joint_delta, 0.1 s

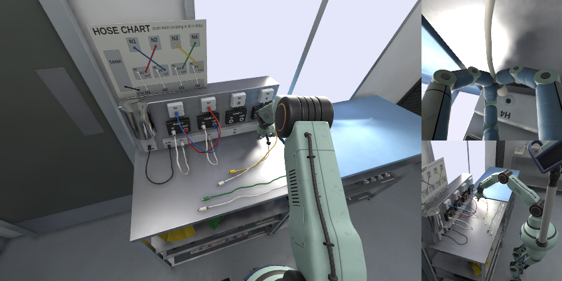R joints 19 50 74 -33 28 -37, 638 -307 45, 29 -41 -87, 72 69 -8, 3, tips 0 -6 133, 11 8 134, -8 3 131. Torso joints 291. Base. Head -15 45. Camera 50 189 696, 68 -18 -71, -26 -97 0

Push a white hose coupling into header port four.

R502501499513472490497t500507495i490493493m506498496 B500500500 E499500
